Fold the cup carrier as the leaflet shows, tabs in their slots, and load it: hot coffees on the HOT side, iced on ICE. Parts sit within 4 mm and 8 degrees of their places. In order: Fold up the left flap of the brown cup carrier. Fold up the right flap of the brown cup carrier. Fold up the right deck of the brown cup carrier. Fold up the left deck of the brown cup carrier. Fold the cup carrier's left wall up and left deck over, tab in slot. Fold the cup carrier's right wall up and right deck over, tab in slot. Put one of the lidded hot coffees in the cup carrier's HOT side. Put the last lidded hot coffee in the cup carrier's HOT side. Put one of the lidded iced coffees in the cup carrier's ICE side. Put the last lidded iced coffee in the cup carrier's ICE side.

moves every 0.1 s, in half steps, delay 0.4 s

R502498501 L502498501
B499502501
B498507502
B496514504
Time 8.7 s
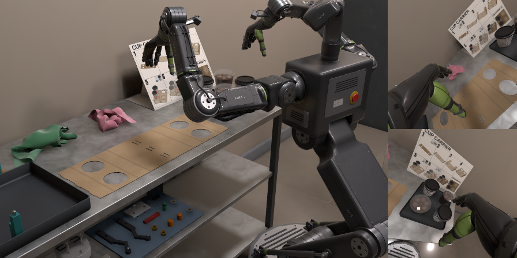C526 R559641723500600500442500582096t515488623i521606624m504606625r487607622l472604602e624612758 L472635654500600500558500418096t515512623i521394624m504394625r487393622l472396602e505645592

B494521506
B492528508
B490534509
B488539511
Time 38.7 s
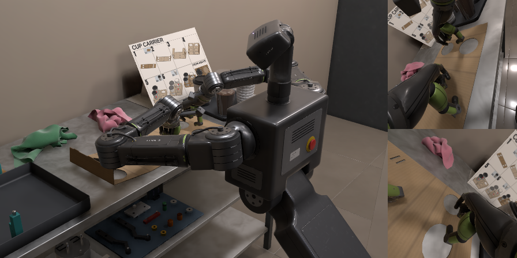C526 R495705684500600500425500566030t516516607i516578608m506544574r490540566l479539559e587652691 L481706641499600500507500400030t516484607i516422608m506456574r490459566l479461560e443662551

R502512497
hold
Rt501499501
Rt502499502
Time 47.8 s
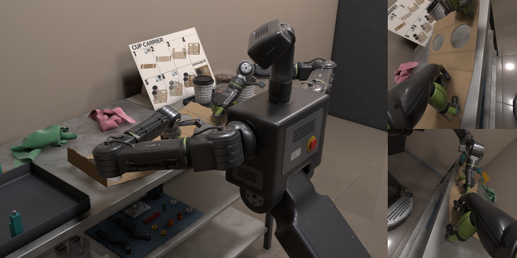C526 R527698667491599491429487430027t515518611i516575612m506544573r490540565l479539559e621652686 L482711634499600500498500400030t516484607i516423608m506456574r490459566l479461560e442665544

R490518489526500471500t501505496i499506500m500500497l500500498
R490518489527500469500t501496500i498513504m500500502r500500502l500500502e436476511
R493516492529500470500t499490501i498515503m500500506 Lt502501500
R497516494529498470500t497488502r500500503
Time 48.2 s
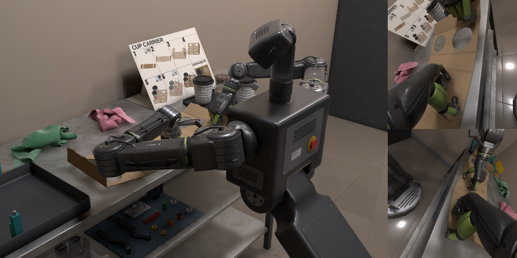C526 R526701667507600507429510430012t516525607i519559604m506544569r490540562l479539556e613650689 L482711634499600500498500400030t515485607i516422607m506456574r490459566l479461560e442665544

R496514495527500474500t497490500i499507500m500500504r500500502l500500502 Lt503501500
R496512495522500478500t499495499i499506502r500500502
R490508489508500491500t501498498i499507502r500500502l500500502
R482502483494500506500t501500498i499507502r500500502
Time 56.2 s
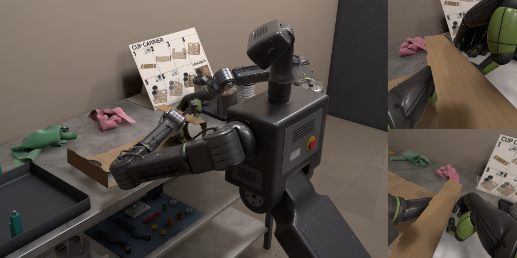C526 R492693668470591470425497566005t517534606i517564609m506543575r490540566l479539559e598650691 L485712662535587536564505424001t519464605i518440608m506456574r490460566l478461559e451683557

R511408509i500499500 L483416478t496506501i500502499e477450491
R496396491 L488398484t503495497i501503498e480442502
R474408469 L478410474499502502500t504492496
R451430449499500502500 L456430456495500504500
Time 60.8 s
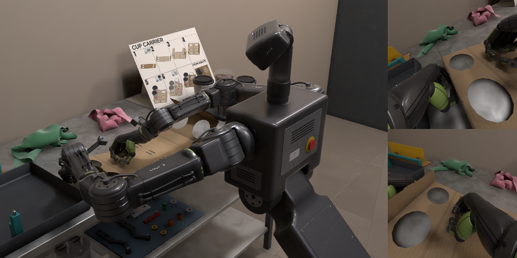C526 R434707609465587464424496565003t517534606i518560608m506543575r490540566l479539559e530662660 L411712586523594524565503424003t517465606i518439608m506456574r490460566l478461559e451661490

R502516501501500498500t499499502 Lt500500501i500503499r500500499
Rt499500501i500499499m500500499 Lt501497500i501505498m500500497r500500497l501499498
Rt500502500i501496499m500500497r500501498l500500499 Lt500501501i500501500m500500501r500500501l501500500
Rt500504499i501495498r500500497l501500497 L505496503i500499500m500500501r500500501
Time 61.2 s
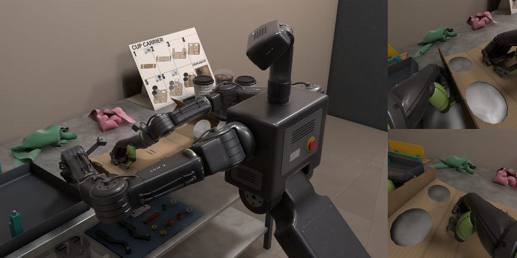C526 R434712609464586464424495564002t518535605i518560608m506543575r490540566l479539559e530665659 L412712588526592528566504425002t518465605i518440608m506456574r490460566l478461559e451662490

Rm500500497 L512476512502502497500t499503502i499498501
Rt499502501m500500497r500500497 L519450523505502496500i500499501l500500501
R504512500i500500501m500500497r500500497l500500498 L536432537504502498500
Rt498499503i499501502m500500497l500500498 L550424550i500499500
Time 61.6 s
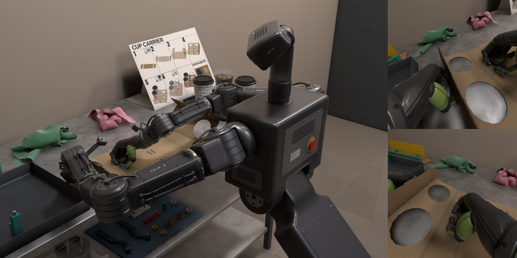C526 R434712609464586464423495564002t519535604i518560607m506543574r490540566l479539559e530666659 L412712588527592528566504425000t518464605i518442607m506457572r490460564l479461558e451662490

Rt498498503i499502502m500500497r499501498l500500498 L561434559t500500499
Rt498497503m500501498l500501499 L563450562
Ri499502502m500500501r499501500l500501500 L553468552
Rt498496503i499503502m500500502r500500502l500500501 L535484535i500501500
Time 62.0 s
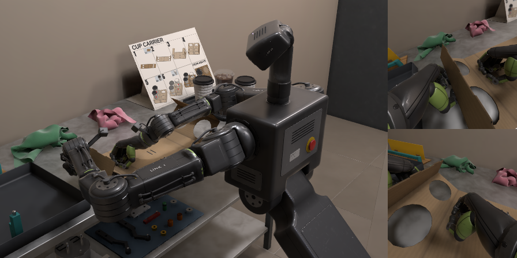C526 R434712609465586464424495564000t520539603i519556605m506543569r491540562l479540556e530666659 L416704592529591530566504425003t517466607i518440608m506457574r490460566l479461560e451661490

Rm500500503l500499502 L500496500
Rm500500503r500500503l501499502 L466510466
Rt498495503l501500502 L446528445
R505510503m500500502r500500502 L444542442
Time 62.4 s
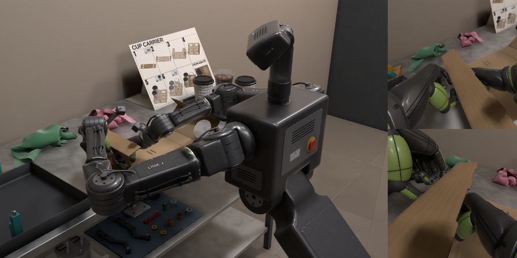C526 R434712609464586464423495564000t519539603i519556605m506544567r490541560l479540554e530666659 L428693603529591530565504424004t517466606i518439608m506457574r490460566l479461560e447661497

R521488519501500498500m500500502l500500501 L461552459
R542464539504496498500r500500501 L482556480e506502490
R558460559510488499500i500502501m500500502r500500502l500500502 L496536495
R571476569516478496500m500500502r500500502e560464565 L503508499
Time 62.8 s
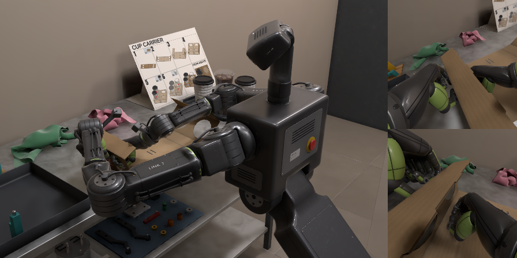C526 R434712609464586464424495564000t519540603i519556605m507543570r490541563l479539557e530666659 L423696598529591530565504424003t517466606i518440608m506457574r490460566l479461560e449661494

R576490572519474495500t500499500e570458566
R575492574519472495500l500499501
R574494576520472493500
R574492576522474494500
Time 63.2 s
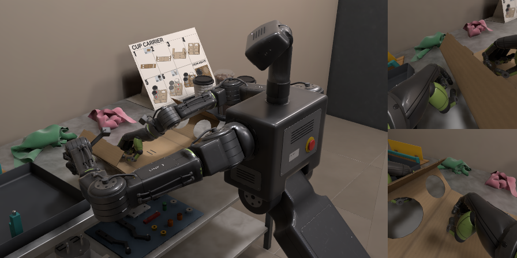C526 R441707617467588466421494561002t518535606i518559607m507543572r490540564l479539558e537663668 L417706593529591530565504424003t517466606i518440608m506457574r490460566l479461560e451661491

R570496571519476495500e577466538
R562496561515478495500e567466528 Le500498500
R536494537509486496500
R515498511
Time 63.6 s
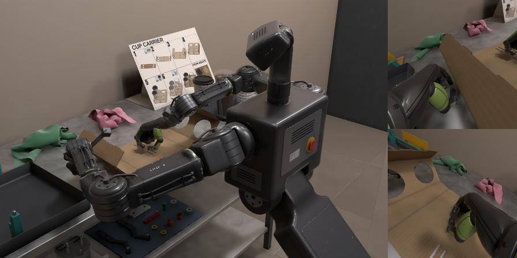C526 R458706634477594475410489542003t517534606i518560608m507543574r490540566l478539560e554655681 L417707592529591530565504424003t517466606i518440608m506457574r490460566l479461560e451661491

hold
R502500501500500500500
R502498501
R502500501 L507498504500500500500
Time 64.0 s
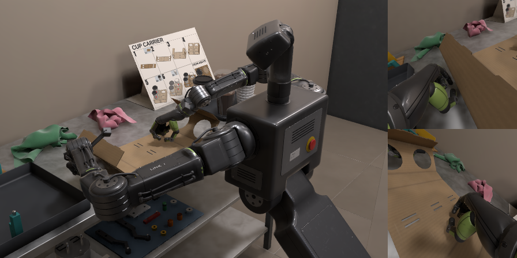C526 R470705647482597482405488528003t517534606i518560608m507543574r490540566l478539560e568649687 L417707592529591530565504424003t517466606i518440608m506457574r490460566l479461560e451661491

R503516499 L525512521
R504534498 L545526542
R505538499 L554526555
R504530500 L556516556
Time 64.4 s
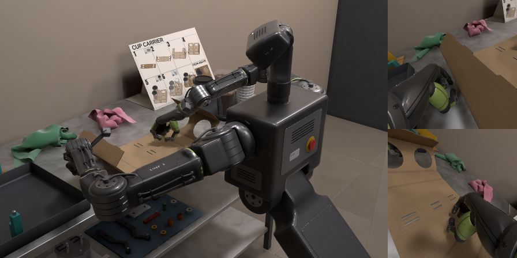C526 R470706647483597483404488526003t517534606i518560608m507543574r490540566l478539560e568649687 L417707592529591530565504424003t517466606i518440608m506457574r490460566l479461560e451661491

R504518500 L550504545
Rt500499503 L539496537
Rt499498504 L532478533
Rt499497504 L529460530
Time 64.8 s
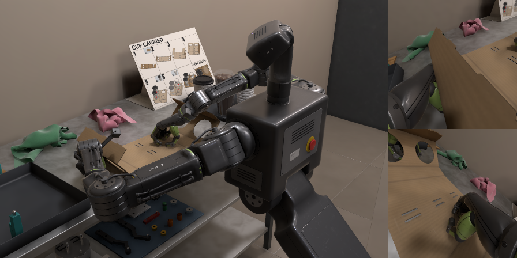C526 R470711647483597483404488526003t518535605i518560608m507543574r490540566l478539560e567653687 L424711600529591530565504424003t517466606i518440608m506457574r490460566l479461560e449664495

Rt499497505 L526462527
Rt500496505 L518472520
L492484493501504503500
Rt499495506 L467492465504508505500
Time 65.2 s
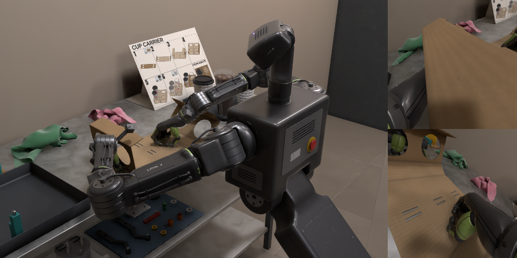C526 R471712647483597483404488526001t518536604i518560608m507543574r490540566l478539560e567653687 L433710609529591530565504424003t517466606i518440608m506457574r490460566l479461560e447667500

L467496462508518509500
L478494474512526516500
Rt499494506 L488492481514528520500
L491492483514530520500
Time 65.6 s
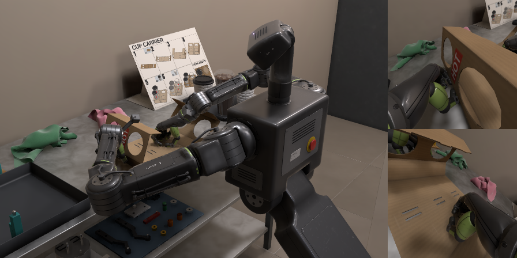C526 R471712647483597483404488526001t518536604i518560608m507543574r490540566l478539560e567653687 L436705612529591530565504424003t517466606i518440608m506457574r490460566l479461560e446666502

Rt499493506 L490492485514530520500
L488490484514530520500
L490492485514530520500
Rt499492506 L490492485514530520500
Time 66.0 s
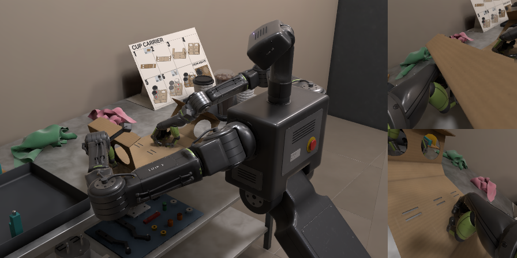C526 R471711647483597483404488526001t517536605i518560608m507543574r490540566l478539560e567653687 L430703604524591533550517415003t517466606i518440608m506457574r490460566l479461560e449664495

L491492483514530520500
L493492484514530520500
Rt499492506 L493492484514530520500
L492490486512530519500e501508503
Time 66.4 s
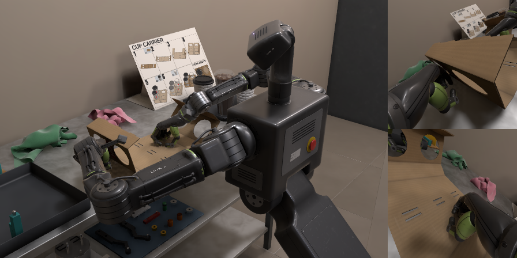C526 R470711647483597483404488526002t517536606i518560608m507543574r490540566l478539560e567653687 L427701601519591538526532409003t517466606i518440608m506457574r490460566l479461560e451664491

Rt499492506 L489492487512530519500e499508506
L491492488512526519500e499510506
Rt499492505 L497496494507516511500e496504507
hold
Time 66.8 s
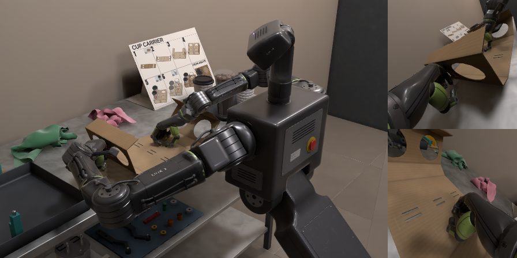C526 R470711647483597483404487526002t517535606i518560608m507543574r490540566l478539560e567653687 L425700597515589544499544410003t517466606i518440608m506457574r490460566l479461560e452666490

hold
hold
hold
Rt500492504
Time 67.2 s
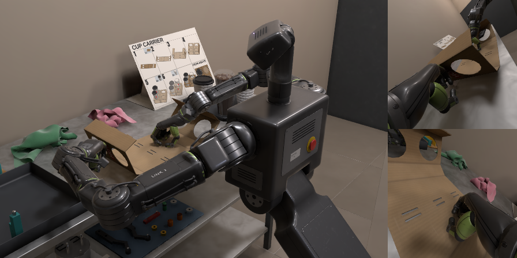C526 R470711647483597483404488526002t517535607i518560608m507543574r490540566l478539560e567653687 L424698594512587549478550416003t517466606i518440608m506457574r490460566l479461560e452667491

L500500500
L500502500
hold
Rt499493504
hold
Rt499493503 L502498504t500504501i499495500
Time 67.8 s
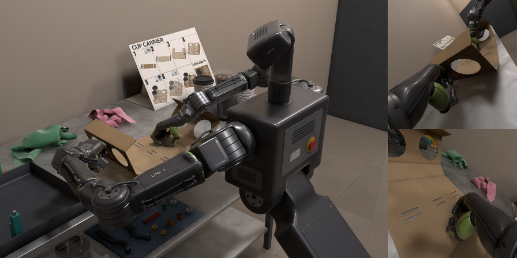C526 R470711647483597483404488526003t518534605i518560608m507543574r490540566l478539560e567653687 L423698594512587548478550416003t517466606i518440608m506457574r490460566l479461560e452667491

Rt499494503 L514498515t499515501i498483499
L531498530503502499500t498515502
Rt499495502 L542496543504502500500t498512501i498487499
L546496548504500500500t498506500i499493500
Rt499496501 L548498549t499503499
L548498549t500501499
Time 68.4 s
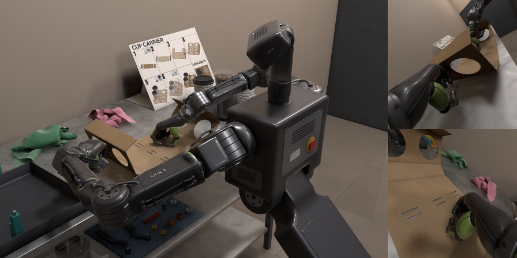C526 R470712647483597483404488526004t518533604i518560608m507543574r490540566l478539560e567653687 L424699596512587548478550416011t517471607i517434608m506457574r490460566l479461560e452668492

Rt499495502 L547498546t501500499
L545500542495500501500t501500500
Rt499494502 L539502537487500502500i500500501
L530500532484500504500
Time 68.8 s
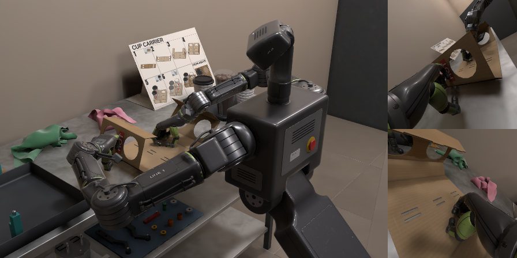C526 R470712647483597483404488526004t518533604i518560608m507543574r490540566l478539560e567653687 L434698605513585551477552418030t515484607i516421607m506457574r490460566l479461560e451670495

Rt499494502 L519500518488500505500e487484522
Rt499494502 L509500505494500503500
Rt499493502 Li500501500
hold
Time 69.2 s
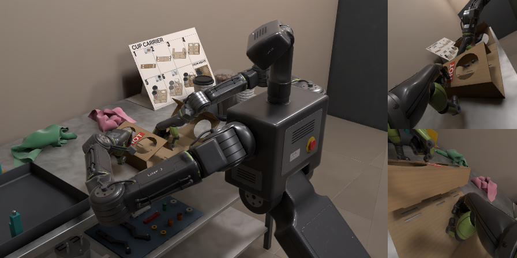C526 R470712647484597483404488526004t518533604i518560608m507543574r490540566l478539560e567653687 L443699614513587547477549416030t516484607i516421607m506457574r490460566l479461560e448671500

hold
Rt498494503 Li500502500
L502498501
hold
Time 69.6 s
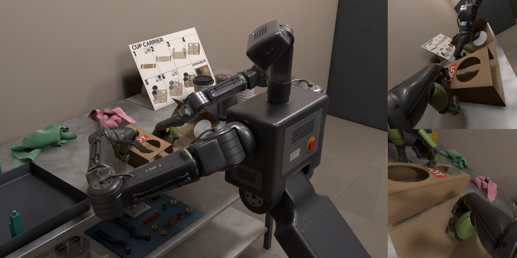C526 R470712647484597483404489526005t518532603i518560608m507543574r490540566l478539560e567653687 L445699617511590542476543413030t516484607i516420608m506457574r490460566l479461560e446669503

L499498497
L495500493i500502501
L492502491
L490504489
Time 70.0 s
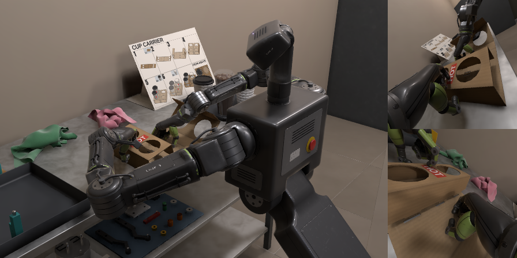C526 R470712647484597482404489526006t518531604i518560608m507543574r490540566l478539560e567653687 L445699617511590542476543413030t516484607i516421607m506457574r490460566l479461560e446669503

L493506492i500502500
L496506495
hold
Rt499494502
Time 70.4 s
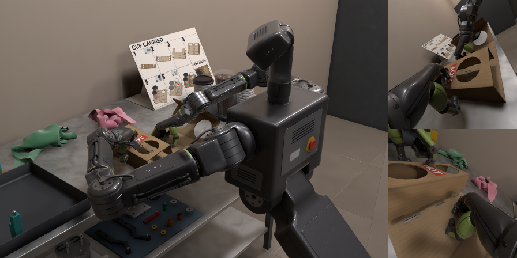C526 R470712647484597483404489526006t517531604i518560608m507543574r490540566l478539560e567653687 L444699615511590542476543413030t516484607i516422608m506457574r490460566l479461560e447669502

hold
hold
hold
hold
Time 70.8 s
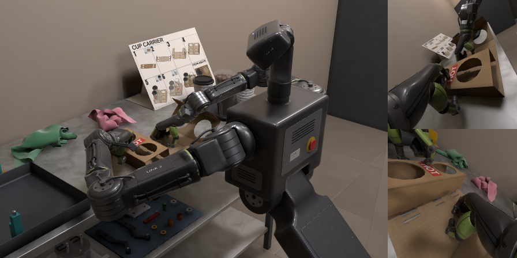C526 R470712647484597483404489526006t517531604i518560608m507543574r490540566l478539560e567653687 L442699614511590542476543413029t516484607i516422608m506457574r490460566l479461560e447669501

hold
L504504500i500501500
L503506502
L503506502
L503506502
hold
L506502501
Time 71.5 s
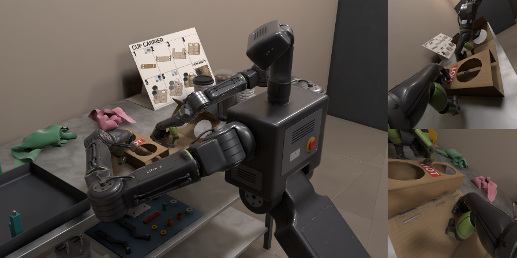C526 R470712647484597483404489526006t518531603i518560608m507543574r490540566l478539560e567653687 L442700614511590542476543413029t516484607i516422608m506457574r490460566l479461560e447669501

L507502504
L509502508
L511502509
L509502508
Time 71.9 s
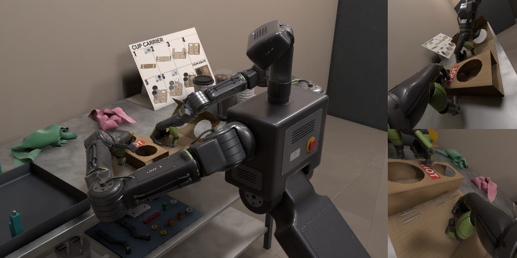C526 R470712647484597483404489526006t518531603i518560608m507543574r490540566l478539560e567653687 L442700614511590542476543413029t516484607i516422607m506457574r490460566l479461560e447669501

L510502506i500500501
L509502505
hold
Rt499494503 Li500500501
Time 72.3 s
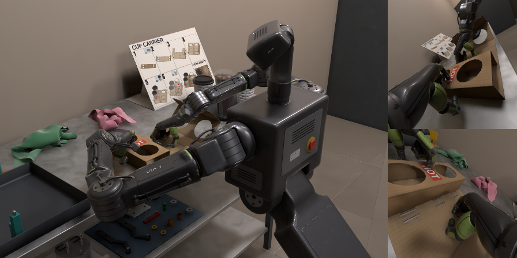C526 R470712647484597483404489526007t518531604i518560608m507543574r490540566l478539560e567653687 L443700615511590542476543413029t516484607i516423607m506457574r490460566l479461560e447669502

hold
hold
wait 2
Rt500494502 L503502502
L505502503
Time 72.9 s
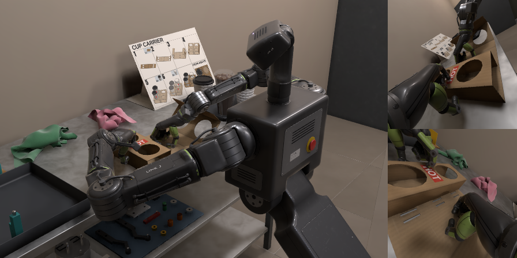C526 R470712647484597483404489526007t518530604i518560608m507543574r490540566l478539560e567653687 L444700616511590542476543413029t516484607i516422607m506457574r490460566l479461560e447670503

Rt500494503
Li500499502
hold
hold
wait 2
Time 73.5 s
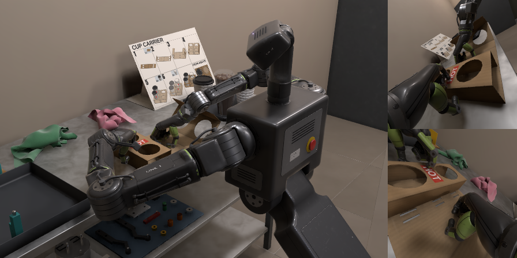C526 R470712647484597483404489526007t518530604i518560608m507543574r490540566l478539560e567653687 L444700616511590542476543413029t516484607i516422607m506457574r490460566l479461560e447670503

hold
Li499500500
hold
Li499501500
Li500501500
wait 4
L500500500
Li500501501
hold
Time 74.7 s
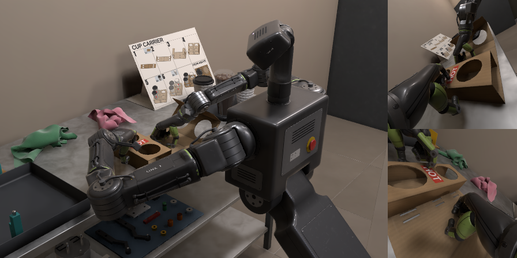C526 R470712647483597483404488526007t518530604i518560608m507543574r490540566l478539560e567653687 L445700616511590542476543413030t516484607i516422607m506457574r490460566l479461560e447670503

hold
hold
hold
hold
Li500501500
